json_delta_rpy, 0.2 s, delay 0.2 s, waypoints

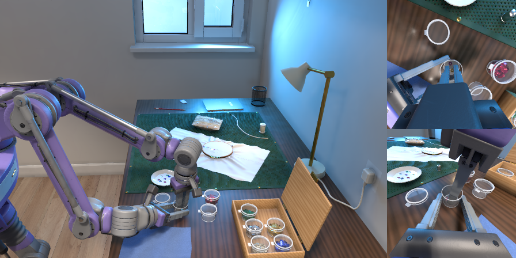R 636 -66 16, 65 64 -41, 71 -71 0, 45. L 643 -64 18, -8 15 -99, 89 46 0, 10. Camera 602 -924 753, 8 89 -46, 100 -8 2

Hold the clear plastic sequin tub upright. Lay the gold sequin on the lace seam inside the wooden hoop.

{"right": {"position": {"x": -0.8, "y": 0.3, "z": -0.4}, "rotation": {"roll": 0.2, "pitch": -0.2, "yaw": 0.0}, "grip": 0.44}, "left": {"position": {"x": -0.7, "y": -1.0, "z": 3.4}, "grip": 0.13}}
